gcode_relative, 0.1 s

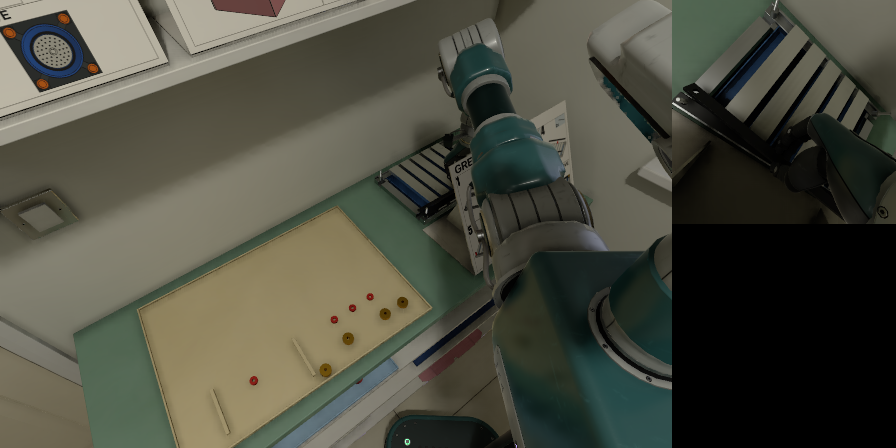R -32 -676 900, -33 43 -84, 52 -67 -54, 6, tips 19 34 124, 24 57 125, 7 54 124, -10 43 56, -21 41 51. Base. Camera 259 112 1649, 8 -65 -76, -100 -4 -7

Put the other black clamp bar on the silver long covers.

G91 G1 X0.8 Y-1.1 Z5.3 A0.0 B0.0 C0.0 S0.0
